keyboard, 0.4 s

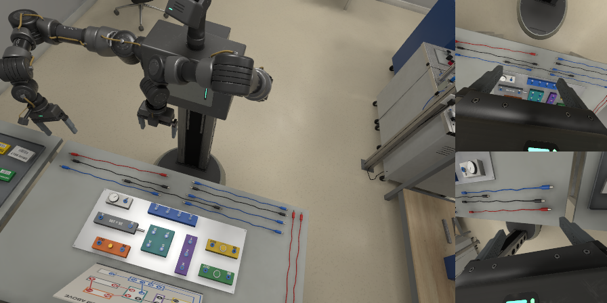R -536 995 678, 32 94 -16, -94 33 4, 110. L -128 846 621, 0 100 0, 97 0 -24, 110. Base. Camera 1986, 13 83 54, 99 -16 0

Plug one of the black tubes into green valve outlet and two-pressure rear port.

R> d14 s20 k8 q28 j6
